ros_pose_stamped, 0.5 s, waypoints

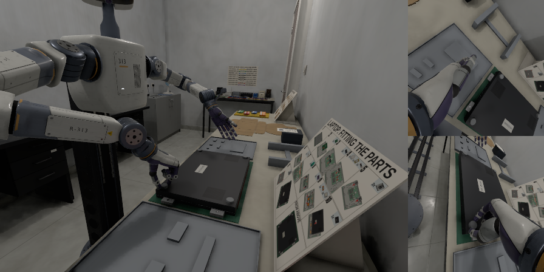R 383 -191 36, -1 1 -100, 49 87 0, 11, tips 15 28 124, 15 65 126, 6 44 70, -10 41 63, -21 40 57. L 465 256 110, 30 -81 -50, -54 -58 61, 30, tips 56 -104 74, 27 -143 97, 4 -154 102, -18 -145 97, -40 -123 85. Base. Camera 688 -690 380, -31 90 -30, 94 33 3
right_pose: {position: {x: 0.3825, y: -0.1911, z: 0.0358}, orientation: {x: -0.253, y: -0.968, z: -0.002, w: 0.008}}
right_gripper: {position: 0.0109}
right_thumb: {thumb_x: 0.0146, thumb_y: 0.0284, thumb_z: 0.1239}
right_index: {index_x: 0.0154, index_y: 0.0648, index_z: 0.1257}
right_middle: {middle_x: 0.0064, middle_y: 0.0438, middle_z: 0.0697}
right_ring: {ring_x: -0.0098, ring_y: 0.0411, ring_z: 0.0628}
right_little: {little_x: -0.0208, little_y: 0.0405, little_z: 0.0567}
left_pose: {position: {x: 0.4654, y: 0.2564, z: 0.1104}, orientation: {x: 0.847, y: -0.184, z: 0.267, w: 0.421}}
left_gripper: {position: 0.0295}
left_thumb: {thumb_x: 0.0559, thumb_y: -0.1040, thumb_z: 0.0741}
left_index: {index_x: 0.0268, index_y: -0.1434, index_z: 0.0971}
left_middle: {middle_x: 0.0043, middle_y: -0.1537, middle_z: 0.1017}
left_ring: {ring_x: -0.0177, ring_y: -0.1450, ring_z: 0.0974}
left_little: {little_x: -0.0397, little_y: -0.1229, little_z: 0.0853}
base: {forward: 0.0000, left: 0.0000, turn_left: 0.000}

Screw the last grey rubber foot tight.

right_pose: {position: {x: 0.3827, y: -0.1911, z: 0.0358}, orientation: {x: -0.253, y: -0.967, z: -0.002, w: 0.008}}
right_gripper: {position: 0.0052}
right_thumb: {thumb_x: -0.0014, thumb_y: 0.0329, thumb_z: 0.1240}
right_index: {index_x: 0.0312, index_y: 0.0604, index_z: 0.1258}
right_middle: {middle_x: 0.0063, middle_y: 0.0437, middle_z: 0.0698}
right_ring: {ring_x: -0.0098, ring_y: 0.0411, ring_z: 0.0619}
right_little: {little_x: -0.0206, little_y: 0.0405, little_z: 0.0568}
left_pose: {position: {x: 0.4654, y: 0.2564, z: 0.1104}, orientation: {x: 0.847, y: -0.184, z: 0.267, w: 0.420}}
left_thumb: {thumb_x: 0.0567, thumb_y: -0.1040, thumb_z: 0.0738}
left_index: {index_x: 0.0269, index_y: -0.1434, index_z: 0.0972}
left_middle: {middle_x: 0.0043, middle_y: -0.1528, middle_z: 0.1026}
left_ring: {ring_x: -0.0176, ring_y: -0.1447, ring_z: 0.0977}
left_little: {little_x: -0.0397, little_y: -0.1225, little_z: 0.0853}
